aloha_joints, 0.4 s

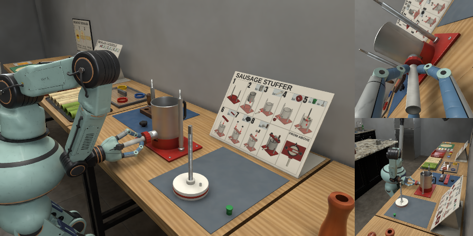R joints 67 65 139 110 107 -23, 294 -235 63, 100 -2 0, 0 0 -100, 17, tips 0 -18 145, 14 8 144, -14 8 144. Torso joints 277. Base. Camera -178 -1087 566, 56 73 -40, 78 -62 -3
[1.167, 1.134, 2.428, 1.913, 1.863, -0.399, 0.12, 0.000, -0.018, 0.145, 0.014, 0.008, 0.144, -0.014, 0.008, 0.144, 0.277, 0.000, 0.000, 0.000]

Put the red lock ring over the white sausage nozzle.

[1.163, 1.132, 2.425, 1.919, 1.863, -0.394, 0.15, 0.000, -0.019, 0.146, 0.016, 0.009, 0.145, -0.016, 0.009, 0.146, 0.277, 0.000, 0.000, 0.000]
